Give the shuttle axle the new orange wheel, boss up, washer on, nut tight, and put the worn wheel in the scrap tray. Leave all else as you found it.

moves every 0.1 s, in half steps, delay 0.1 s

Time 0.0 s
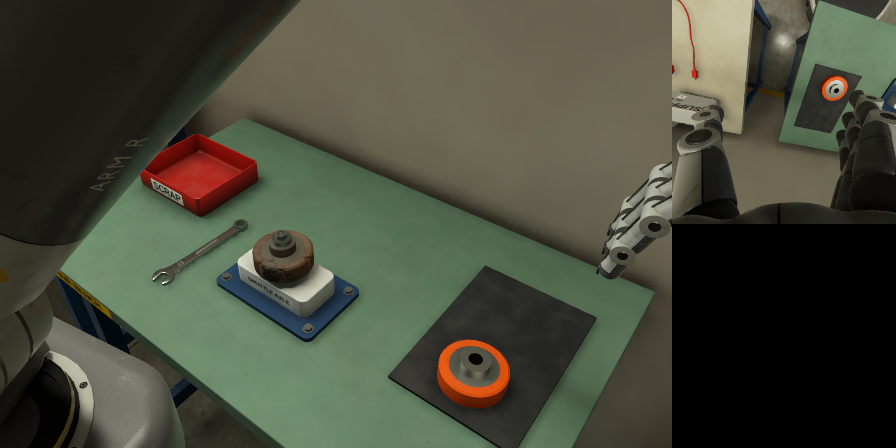C540 R585592344500600500412501548152t500408676i530590678m500590678r470590678e503495296

hold
B505500500
B517500500
B532500500
B545500500
B551500499
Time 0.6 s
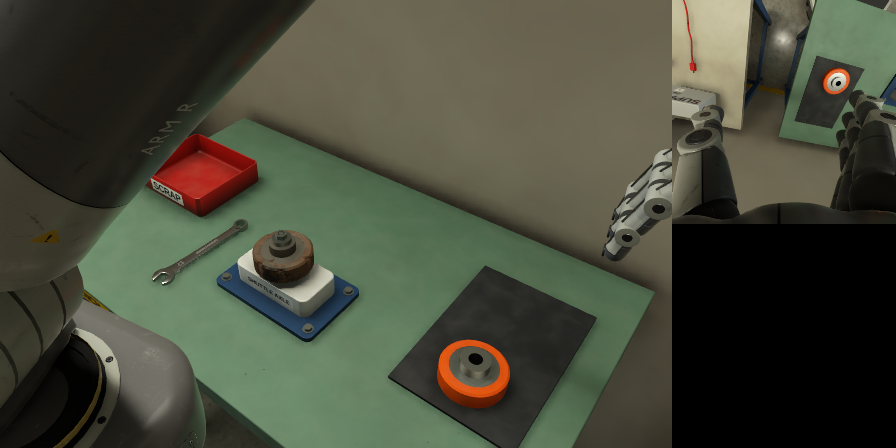C540 R589592352501600500412501548152t500408676i530590678m500590678r470590678e507495302

B551500499
B544500500
B532500500
B517500500
hold
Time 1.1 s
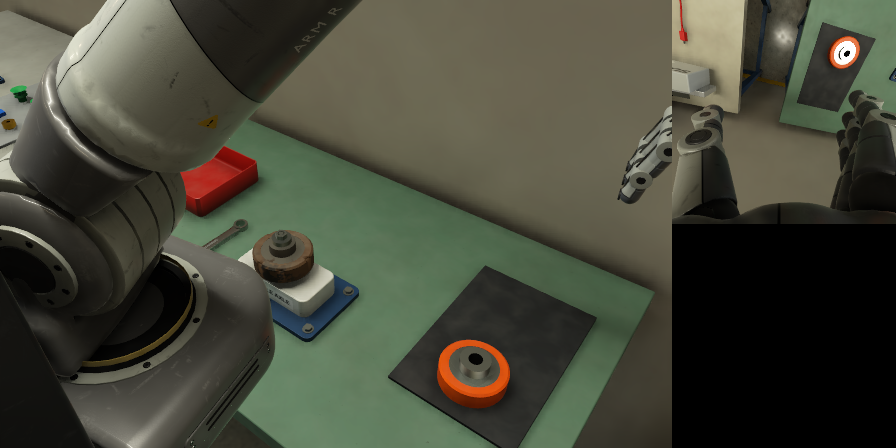C540 R601593373500600499412501548152t500408676i530590678m500590678r470590678e518495324

hold
hold
hold
hold
hold
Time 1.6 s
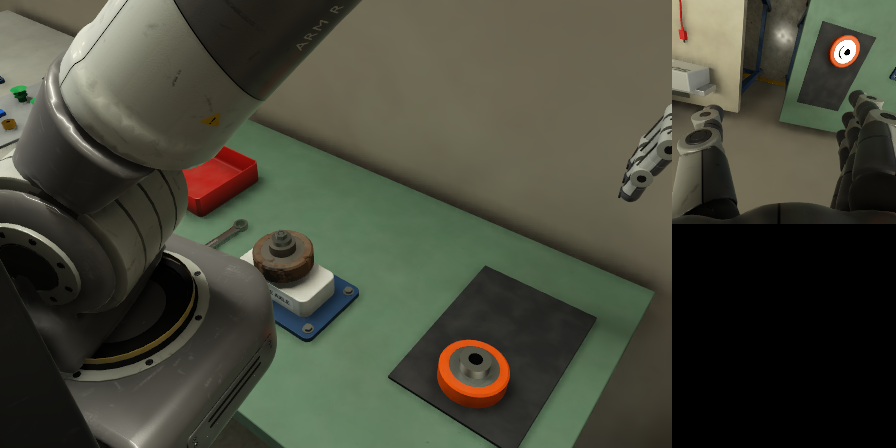C540 R601593373500600500412501548152t500408676i530590678m500590678r470590678e519495325

hold
Ri500504499r500504499
Ri500514494r500514494
Ri500522488r500522488
Ri500520488r500520488
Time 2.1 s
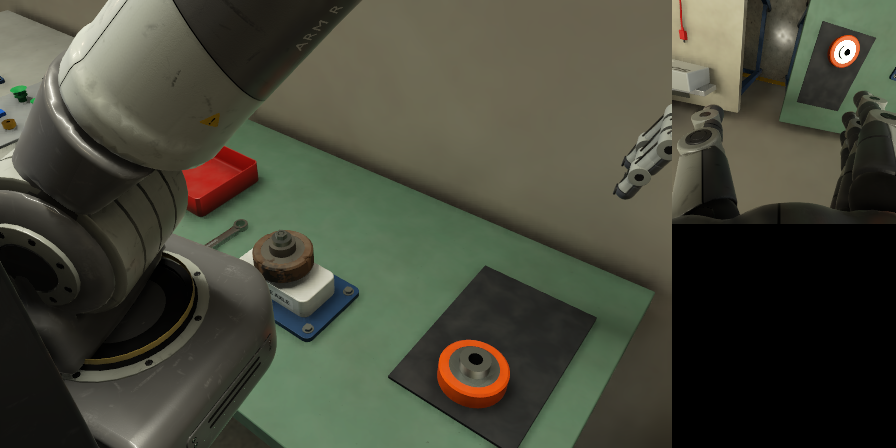C540 R601593373500600500412501548152t500408676i530595677m500590678r470595677e519495325

Ri500516489r500516489
Ri500515489r500515489
Ri500511491r500511491
hold
Rt500502500m500499500
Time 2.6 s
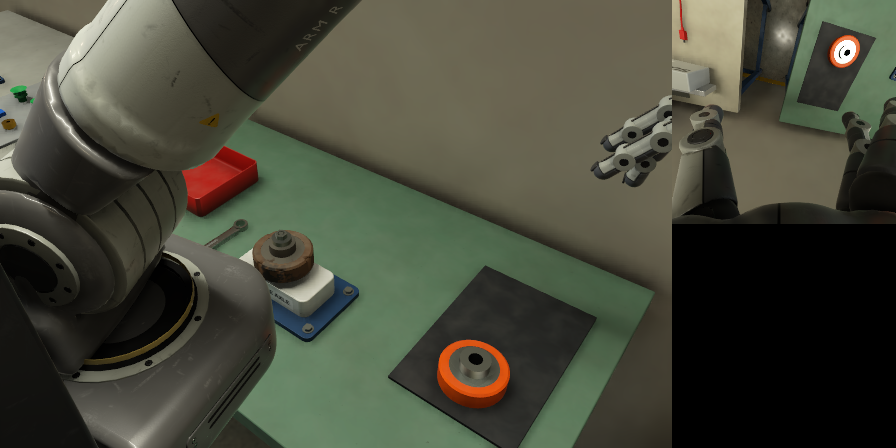C540 R601592373500600500412501548152t500407676i530622659m500590678r470622659e519495325

R484506508500518500500t500510500m500490500
R465512519500544500500t500512500m500488500
R445520528500566500500t500511499m500489499e465466535
R431526532500580500500t500509499m500490499e450456561
R427528534500586500500t500507500m500489500e442456574
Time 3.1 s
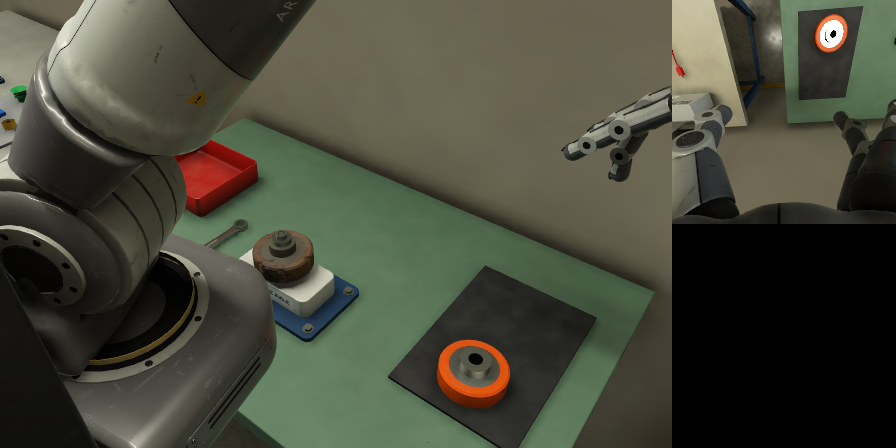C540 R592596377500600500437500577133t500420676i530625657m500577678r470625657e515491329

R431526532500586500500t500507500m500488500e446464564
R435524528500584500500t500507500m500488500
R435524526500582500500t500507500m500488500
R433524528500582500500t500507500m500488500
R433524532500580500500t500508500m500488500
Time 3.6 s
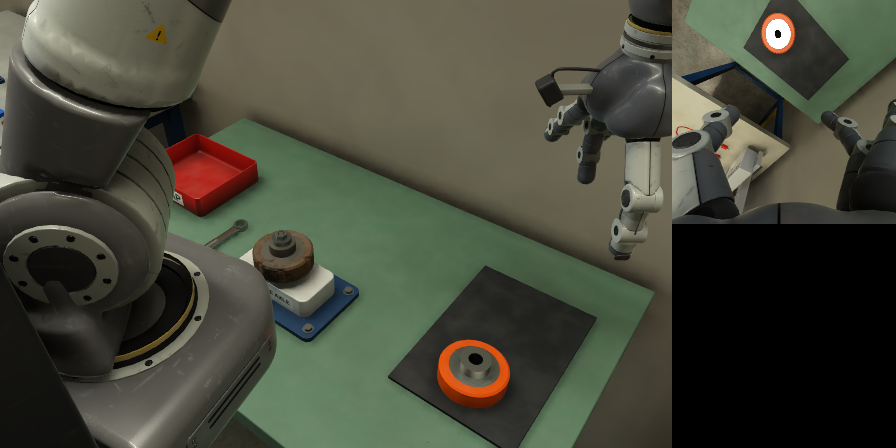C540 R573604385500600499513501599106t500430676i530625657m500559678r470625657e501482343

R435524534500580500500t500509500m500488498
R437526532500582502500t500509499m500488492
R435526530502582502500t500510500m500488487
R435528530500580500500t500510500m500488485
R433528530500578500500t500510500m500489489
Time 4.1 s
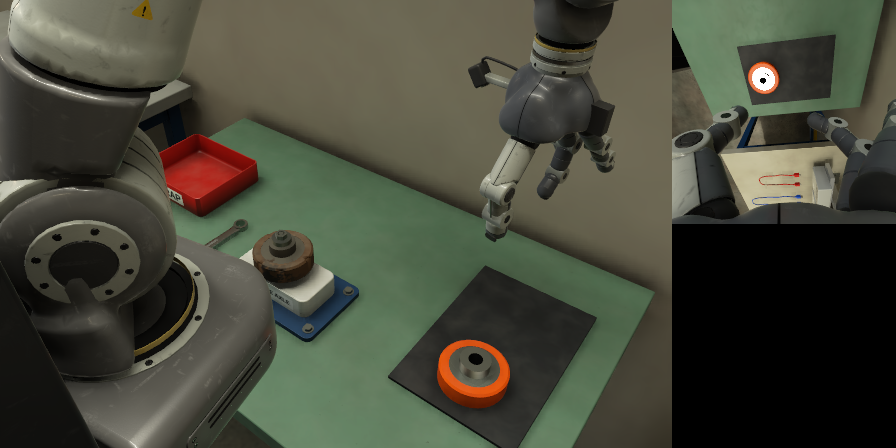C540 R555611393499600500580501560074t500442676i530625657m500539668r470625657e493479350

R435526530500578500500t500509498m500489495
R435526528500580500500t500511491m500490499
R435526528500578500500t500512487m500495500
R435528530500578500500t500512484m500495500
R435528530502580500500t500511489
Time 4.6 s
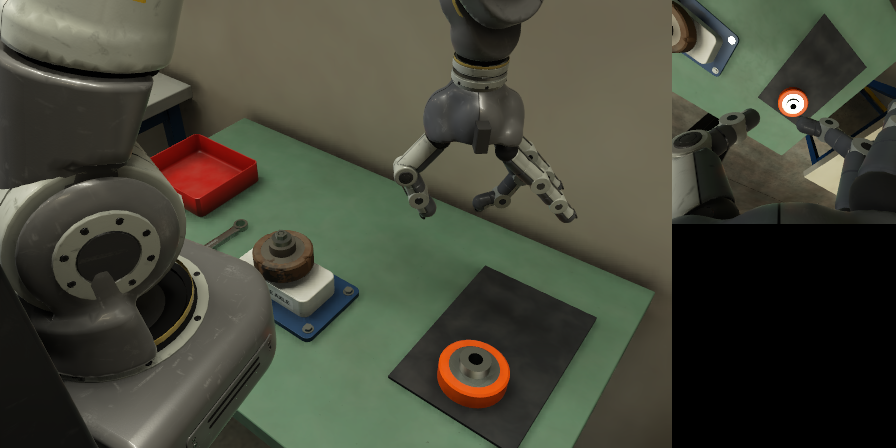C540 R536618401499600500599501489043t500459667i530625657m500525661r470625657e486477357

R437528528500580500500t500509494
R437526528500578500500t500507498
R435524528500578500500t500506500
R435524530500580500500t500506501e479502525
R435526530502580500500t500503500i500499501m500498499r500499501
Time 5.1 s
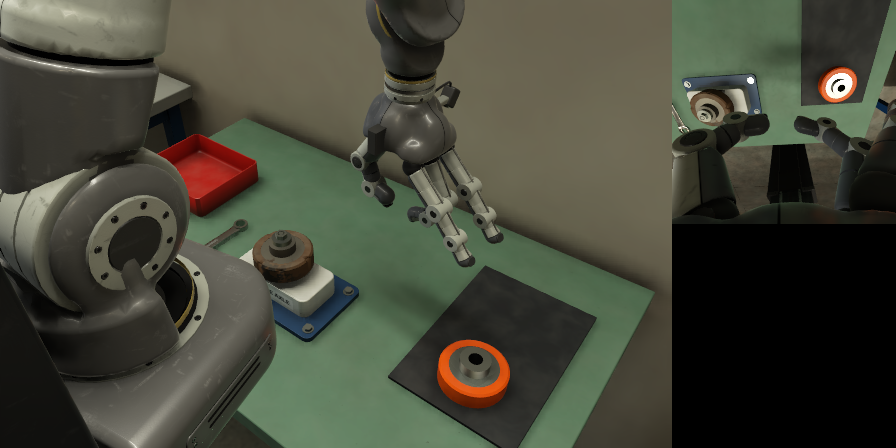C540 R520625408500600500570500428029t500470657i530625657m500522660r470625657e479478365

R435526532502582500500t500503500i500500501m500500499r500500501
R435524534500582500500t500501500i500499501m500498499r500499501
R433524534500582500500t500502500i500499500m500501500r500499500
R431526534500584500500i500500499r500500499
R429528534500586500500t500501500i500503497r500503497
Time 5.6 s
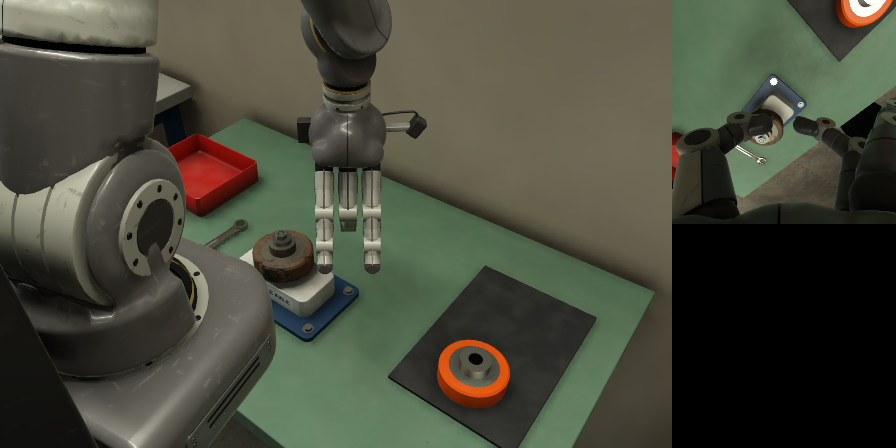C540 R502632417500600500498500400024t500474658i530623659m500521659r470622659e471480375

R431528532500584500500
R447522526500566500500
R462516517500546500500
R470512513502538500500i500505496r500505496
R468512513502538500500
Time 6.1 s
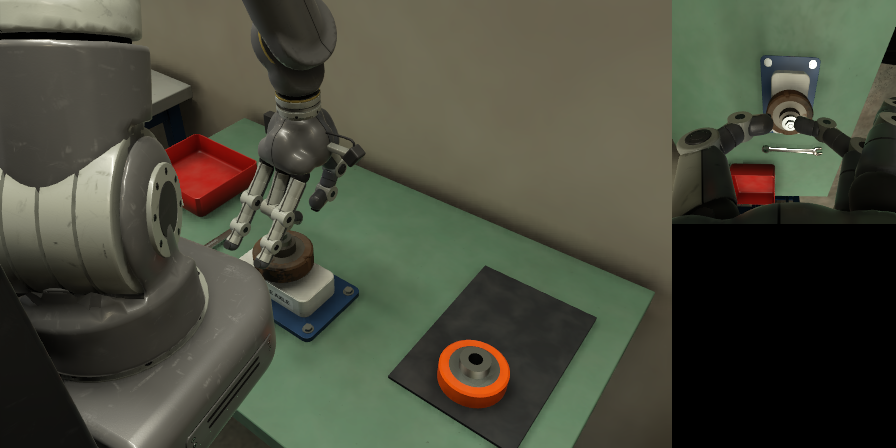C540 R485639425500600500433500426024t500475658i530622660m500522660r470622660e458484386

R466512515500538500500i500503498r500503497
R468514515500538500500e401534533
R470514513500538500500r500499500e391544531
R468512513500538500500e383554527
R474508511500528500500e408544517
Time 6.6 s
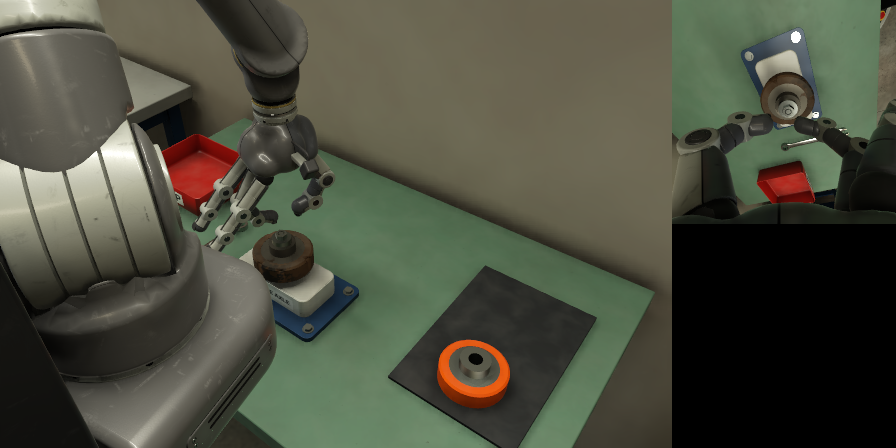C540 R478642428500600500412500453024t500475658i530625657m500522660r470625657e434492394

R488504506502512500500r500501500e458522505
Rr500500501e492504500
R504500498500500500500r500500501
hold
hold
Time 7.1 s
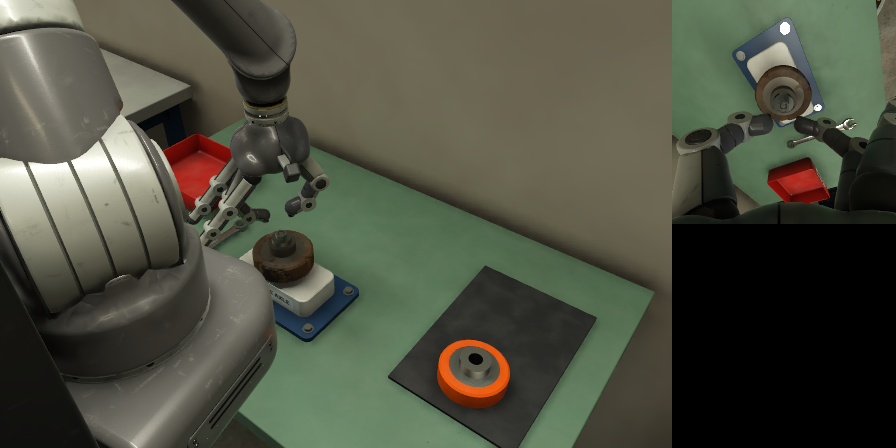C540 R474643430500600500406500465024t500475658i530624658m500522660r470625657e422498396

R502504498
R504512496e496510510
R502524496e487524518
R498534496e481536527
R500534496e481536527
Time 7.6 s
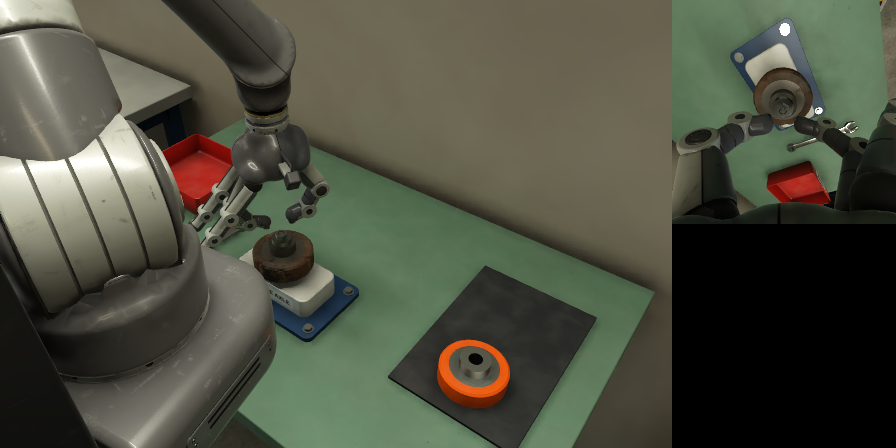C540 R475647429501600500406501465024t500475658i530624658m500522660r470623658e420501398

R502526496e487528518
R502514498e492518510
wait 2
Rt500501500
Rt500505500m500496501
hold
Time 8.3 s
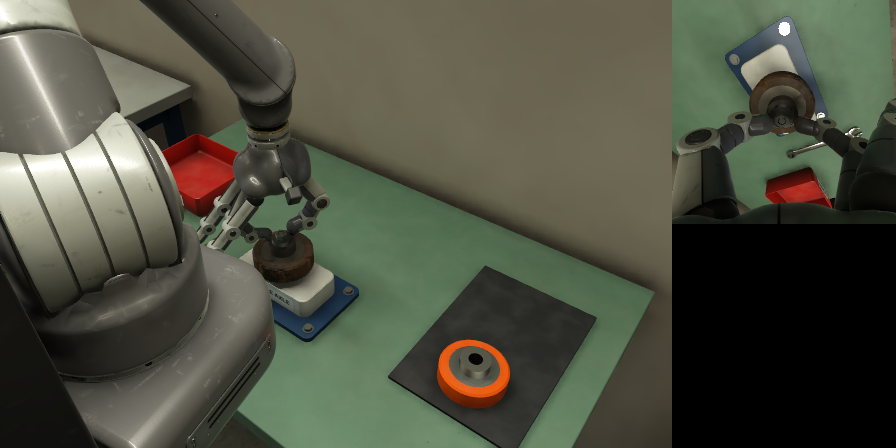C540 R475652429500600500406500465024t500475658i530624658m500522660r470623658e417507403

Rt500505500m500495500
Rt500504500m500494500
Rt500503500
Rt500500499i500500499m500497498r500501499
Rt500500498i500498502m500498497r500499501
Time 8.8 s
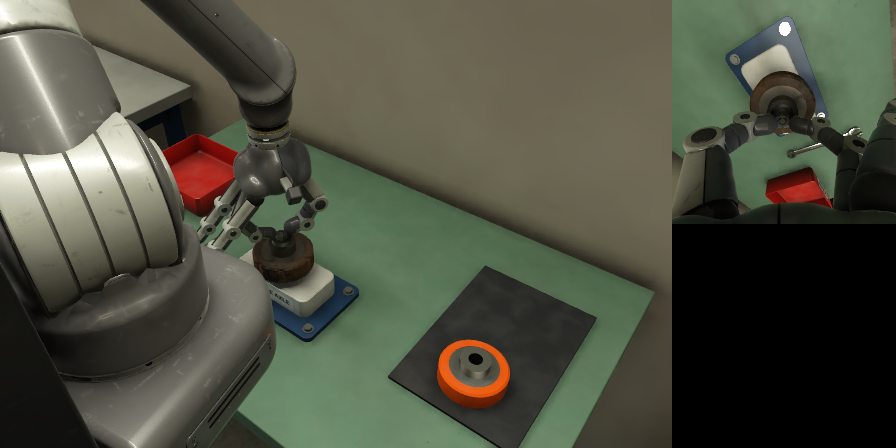C540 R475652429501600500406501465012t500480658i530624658m500515660r470623658e417507403

Rt500503498i500496503m500495497r500497503
R500500500500470500500i500497502m500496499r500496503
R502500500500426500500t500504499i500497502r500496503
R502500500500400500500i500494505m500495498r500496503
R502502500500392500500t500505498i500492506m500494497r500493505
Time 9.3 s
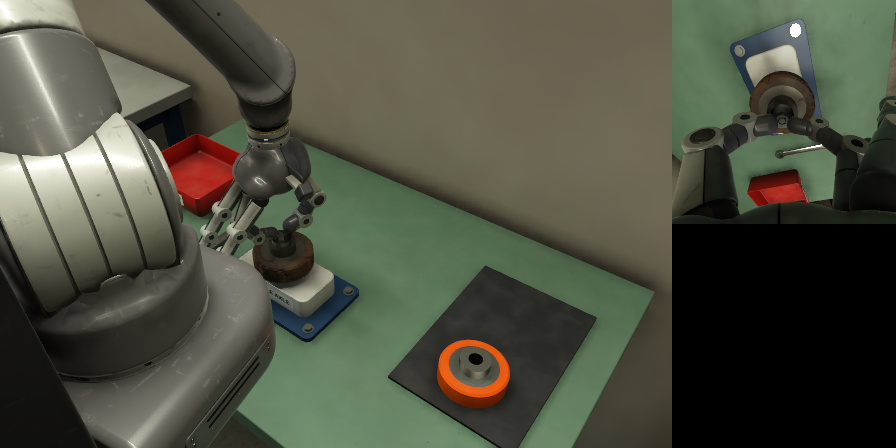C540 R475652429501600500419501441010t500481658i530618662m500514659r470619662e421505402

R500502500500392500500i500492506m500492497r500492506
R500502500500392500500m500492496r500492505
R500502500500392500500t500506497i500494504r500492505
R498502500500390500500t500505498i500494504r500492505
R498502498500390500500i500494503m500492497r500492505
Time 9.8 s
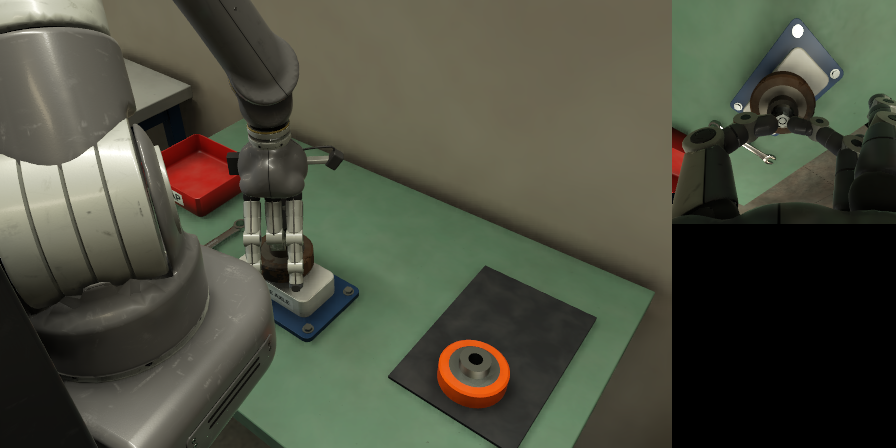C540 R475652428500600501510501400010t500481658i530609669m500514659r470608669e435497400

R498502498498392502500i500496502r500492504
R496502498498394502500i500497502m500493497
R496502496500392500500t500504498i500495503r500496502
R496502496500392500500i500496502r500496502
R496502496500392500500i500498501m500493497
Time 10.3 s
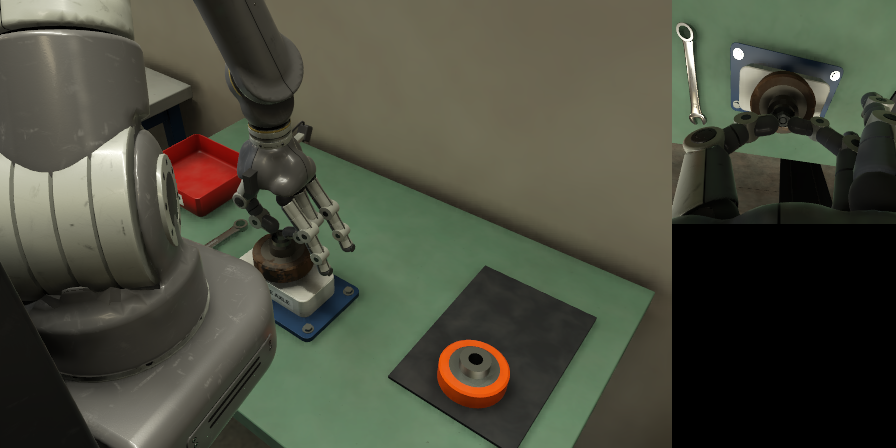C540 R476652428500600501591500459010t500481658i530602673m500514659r470598675e449493398

R496502496498392502500i500499500
R498502496498392502500t500503499i500498500
R498502496500392500500m500493497
R496502496500392500500i500497501
R496504496498392500500
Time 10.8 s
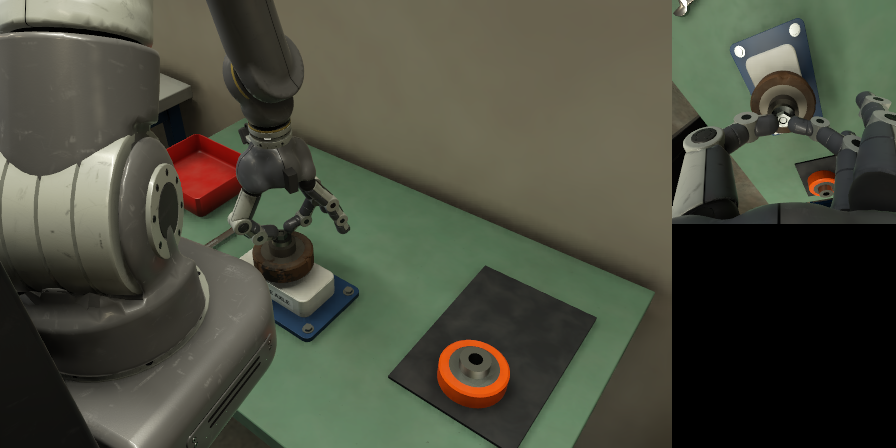C540 R476652429500600500581500558010t500482658i530597675m500515660r470595676e460491396

R498504496498392500500t500502499i500498501
R498504494498392500500
R498504494498392500500
R498504494498392502500
R498504494498392502500
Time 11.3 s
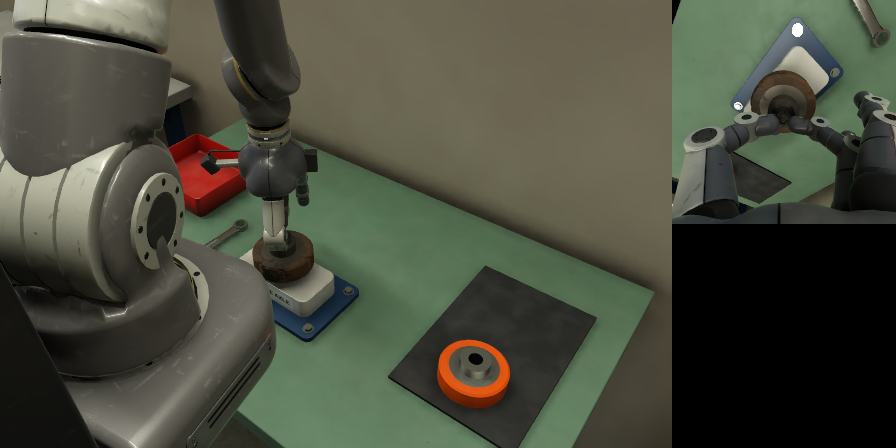C540 R476652429501600500491500600010t500482658i530595676m500515660r470595676e469491394

R500504494498392500500
R500504494498392500500
R500504494498392500500
R500504494500392500500
R500504494500392500500
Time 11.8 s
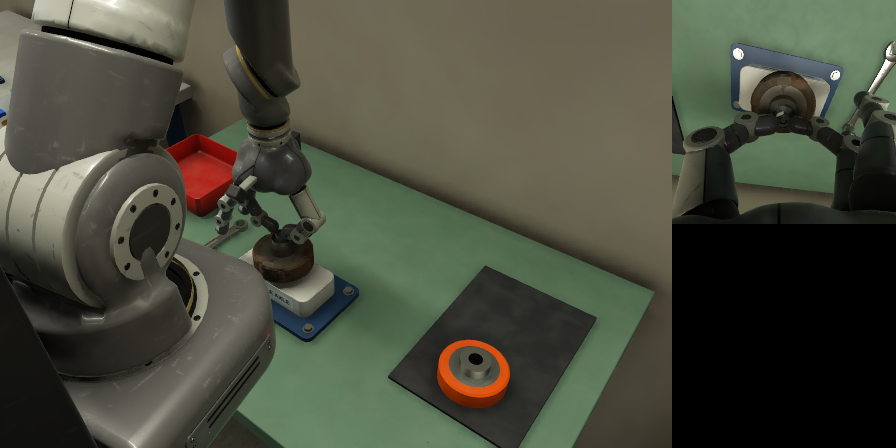C540 R475652429501600500409501542010t500482658i530595676m500515660r470595676e479491391

R502504496498392500500
R502504496498392500500
R502504496500394500500
R502502496500418500500t500501500m500497499
R502502498498458500500t500499500m500501500
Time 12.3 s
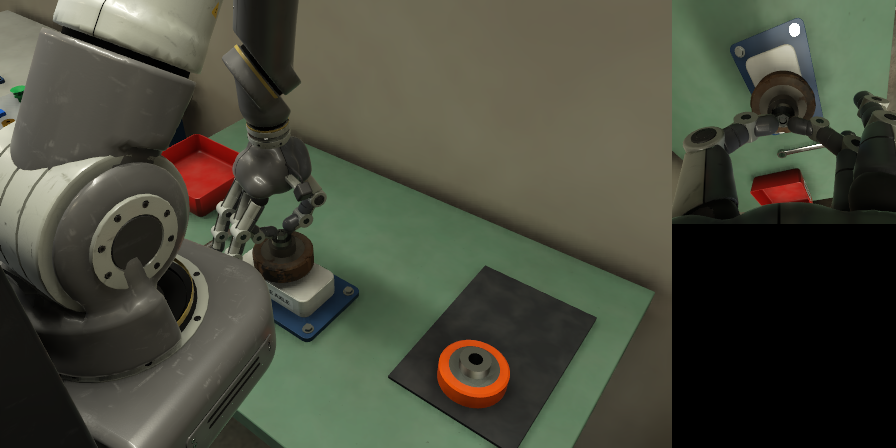C540 R475651429501600501418501443010t500481658i530595676m500514660r470595676e489494388

R502502498498514500500t500498500m500502500
R500502498500570500500t500497500m500503500
R500500498500602500500t500495500m500504500
R500500498500610500500t500497500m500504500
R500500500500610500500i500507497r500507497
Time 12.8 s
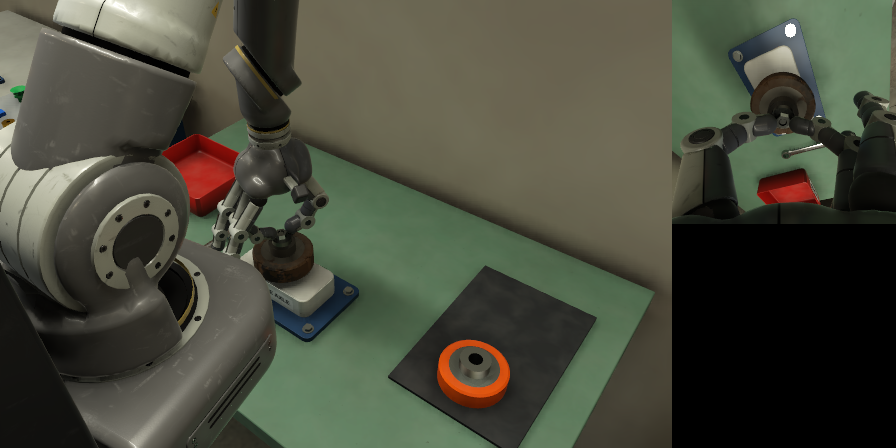C540 R475652428501600500406501467015t500479658i530595676m500517660r470595676e487493389

R500498500500608500500i500516491m500502500r500517491
R500498498500608500500i500517490r500518489
R500500498500608500500i500516490m500501500r500515490
R500502500500608500500i500513490r500512491
R500500502500608500500i500511491r500511491
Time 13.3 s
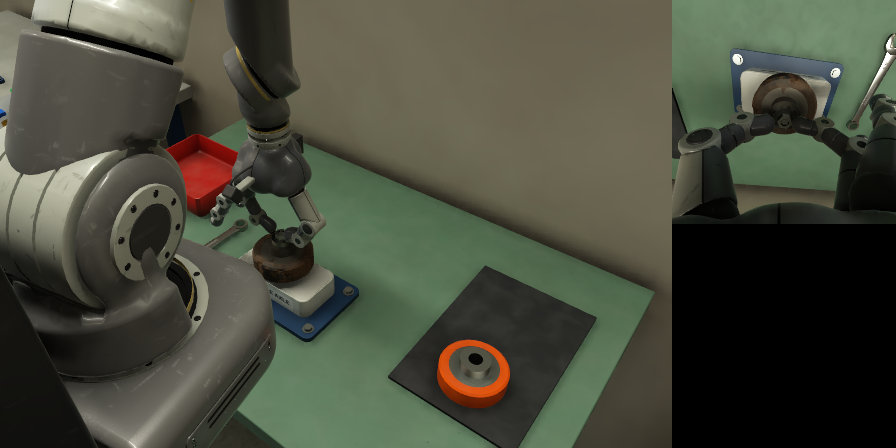C540 R475652428500600500424500565020t500477658i530613666m500520660r470613666e477491391

R500500500500608500500i500508494
R500500498500608500500r500505496
R500500498500608500500
R500500500500608500500
R500500500500608500500
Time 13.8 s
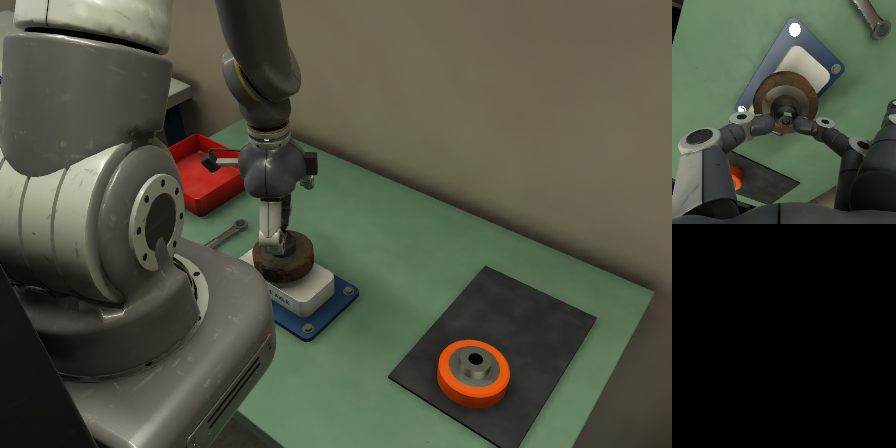C540 R475652428500600500509500600021t500477658i530625657m500521660r470625657e468490394

R500500500500608500500
R498500500500606500500
R498500500500606500500
R500500500500606500500
R500500500500606500500
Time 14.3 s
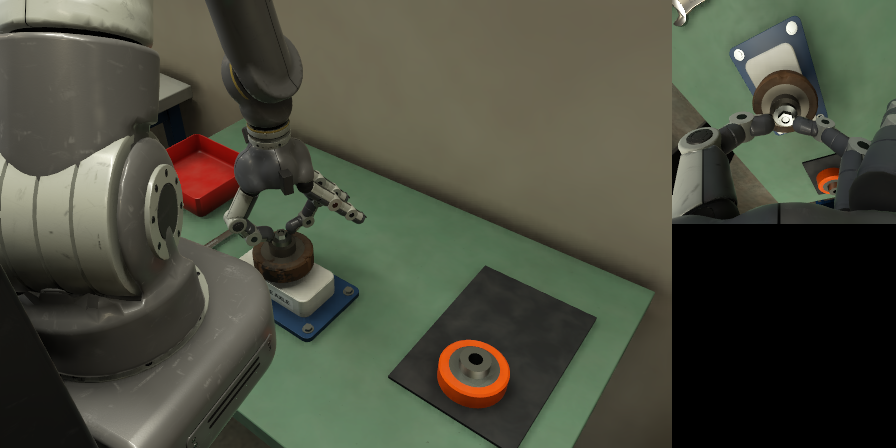C540 R475652428499600500595501532021t500477658i530624657m500521660r470625657e458491396

R500500500500608500500
R500500500500608498500
R500500500500606498500
R500500500500606500500
R500500500500608500500
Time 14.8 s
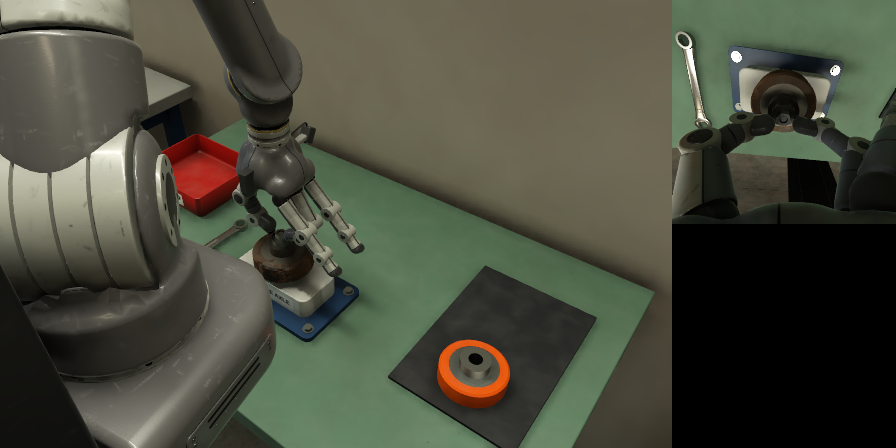C540 R475652428500600500576500434021t500477658i530624657m500521660r470625657e446493398

R500500500500608500500
R500500500500608498500
R500500498500608498500
R500500500500606500500
R500500500500606500500
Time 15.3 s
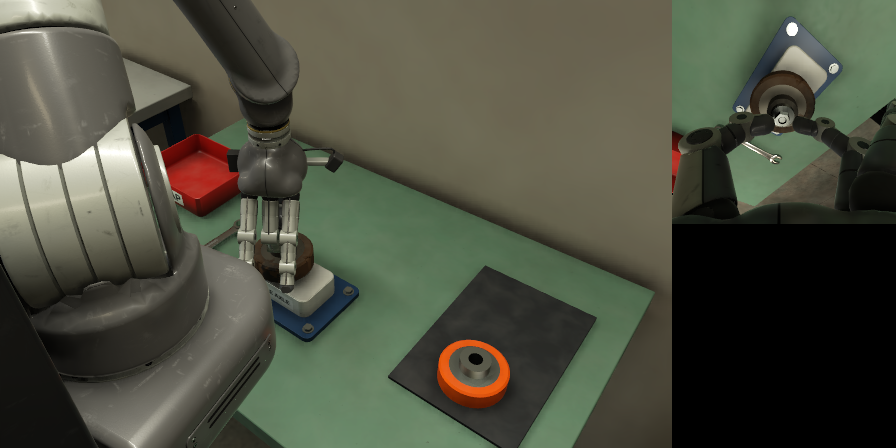C540 R475651428500600501480501402021t500477658i530624657m500521660r470625657e432498401

R502500500500580500500
R500500500500534500500
hold
hold
Rt500501500
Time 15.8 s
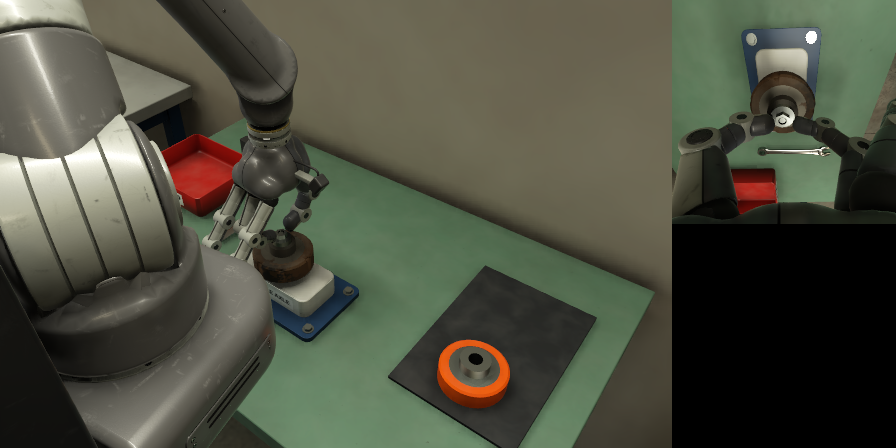C540 R475651428500600500431501428021t500477658i530624657m500521660r470625657e424503402

Rt500505500m500496500
hold
Rt500505500m500496500
Rt500501500m500499500
Rt500502498i500498502m500496498r500499501
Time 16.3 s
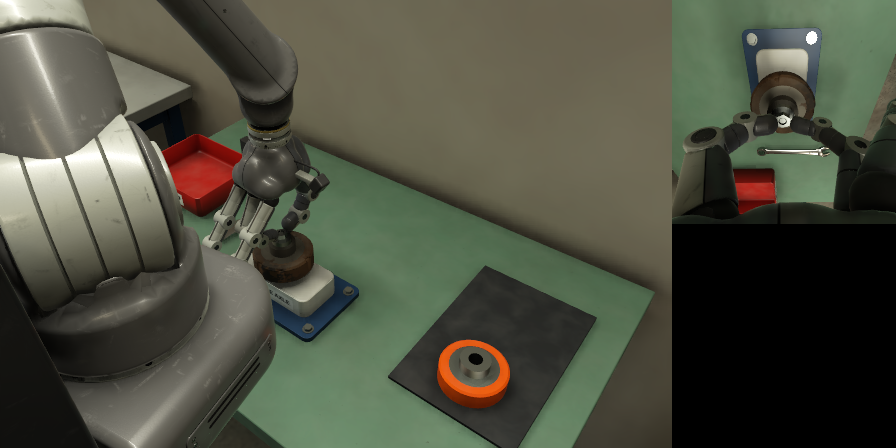C540 R475651428500600500431501427013t500481658i530624657m500517660r470625657e424503402

Rt500505496i500495505m500490495r500495504
Rt500508495i500493506m500486492r500491507
Rt500506496i500492507m500490495r500492506
R500500498500472500500t500508496i500492506m500489495r500492506
R500500498500426500500i500492506r500492505
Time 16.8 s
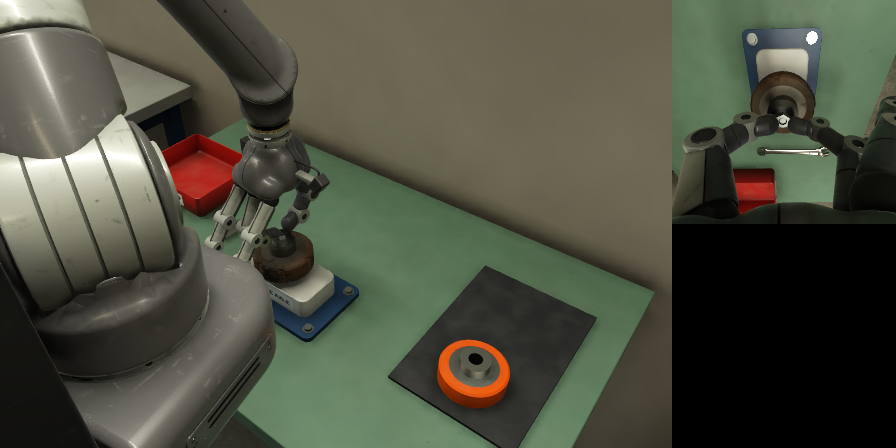C540 R475651429500600500431501427010t500481657i530618663m500515658r470617663e424503402

R500500500500400500500t500507497i500493505m500490496r500492505
R500502500500392500500m500491496r500492505
R500502498500390500500t500506497m500492496r500492505
R498502498500392500500i500501499r500492505
R498502498500392500500t500505498m500493497r500492504
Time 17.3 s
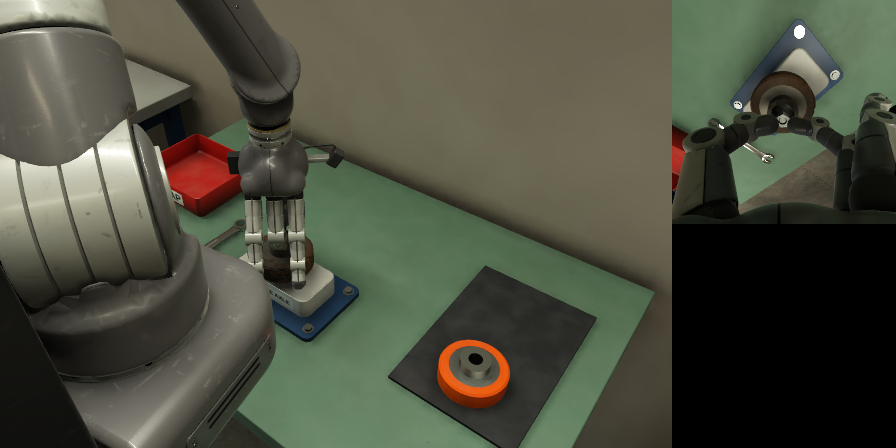C540 R475651428500600501513501401010t500481658i530606671m500514659r470605671e436496400

R498502498500392500500r500492504
R498502498500392500500m500494497
R498502496498392500500r500496502
R498502496498392500500t500504498
R498500496500392500500
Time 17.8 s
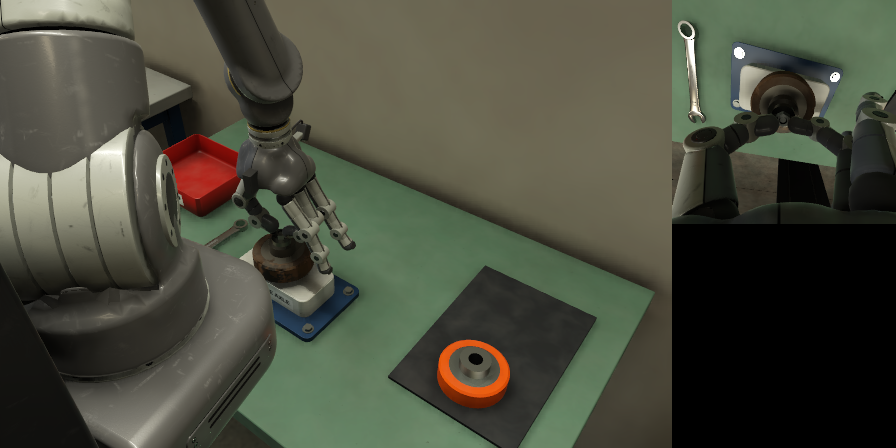C540 R475651428500600501592500461010t500482658i530603673m500515659r470596676e449492398

R498500496500392502500
R498502496498394502500
R498502496498394500500
R498502496500392500500
R498502496500392500500
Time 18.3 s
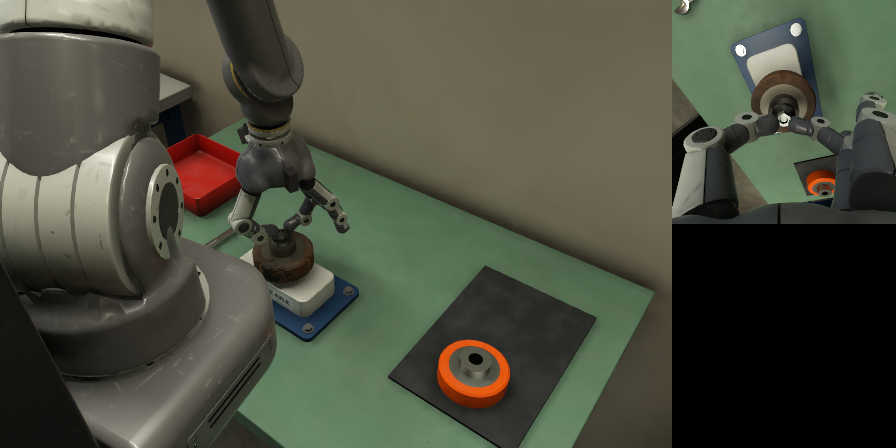C540 R476651428500600500581500559010t500482657i530603673m500515659r470595676e460491395

R498502496498392500500m500492496
R498502496498392500500
R498502494498392502500
R498502494498392502500
R498504494500392500500
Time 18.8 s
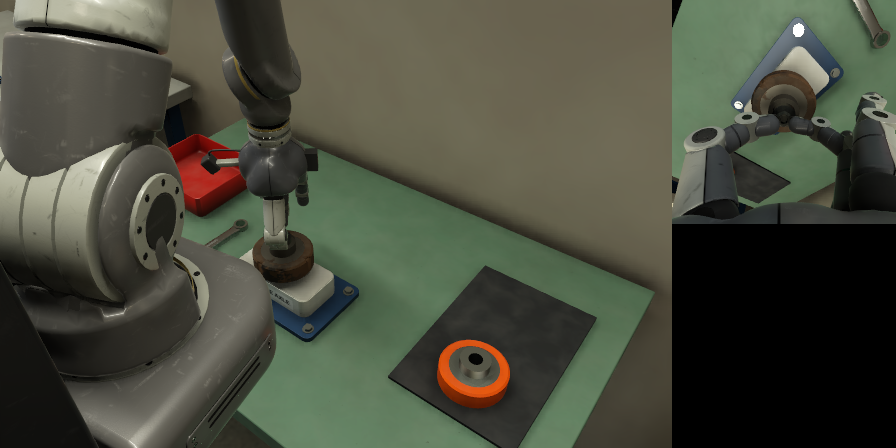C540 R476651429500600500490500599010t500482657i530603673m500516659r470595676e470490393

R498504494500392500500
R498504492498394500500
R500504494498394500500m500491496
R500504494498392500500
R500504494500392500500
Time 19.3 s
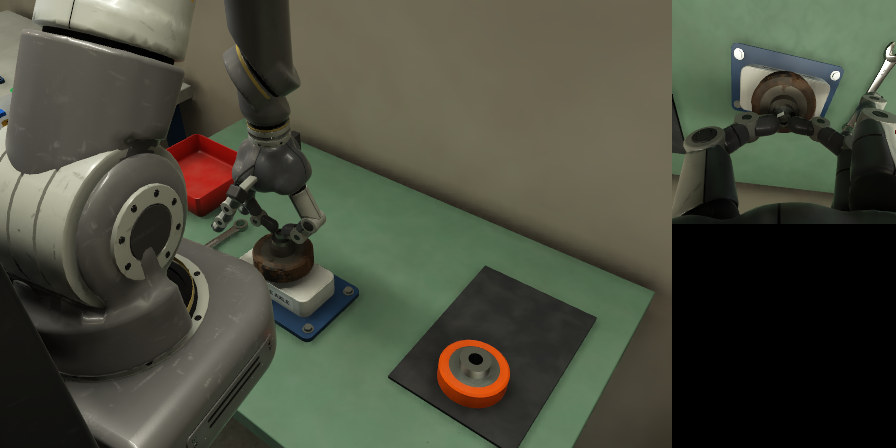C540 R475651429501600500409501542010t500482657i530603673m500515659r470595676e479491391

R500504494500392500500t500504498
R500504494498394500500
R502504496498394500500m500492496
R502502496500418500500t500502499i500502499m500496498
R502500496500458500500t500500501i500501500m500501500
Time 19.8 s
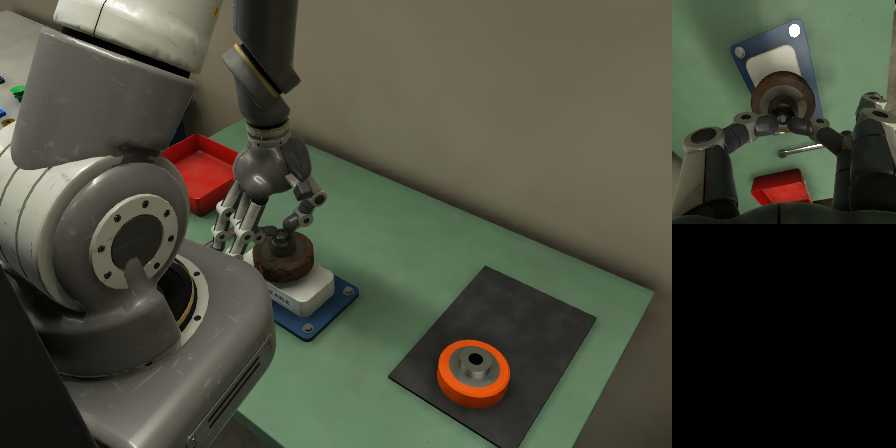C540 R475651429501600500413501452010t500481657i530603673m500514659r470595676e490494388

R500500498498514500500t500498500m500502500
R500500498500570500500t500497500m500504500
R500500500500602500500t500496500i500499501m500505500
R498500500500610500500i500501499r500504498
R500500500500610500500i500512492m500503501r500516491
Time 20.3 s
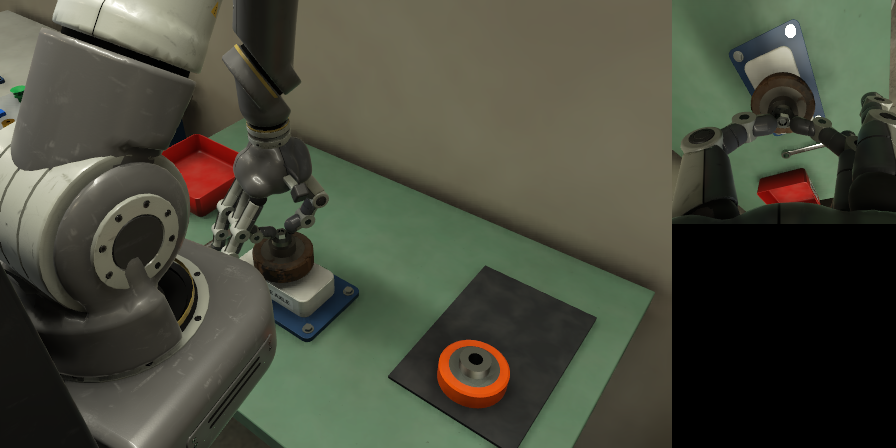C540 R475651428501600500406501467016t500479658i530603673m500518659r470595676e487493388

R502500498500608500500r500520489
R500498500500608500500i500512491r500520488
R500498500500608500500i500508494r500515489
R500500500500608500500r500510492
R500502498500608500500i500506495
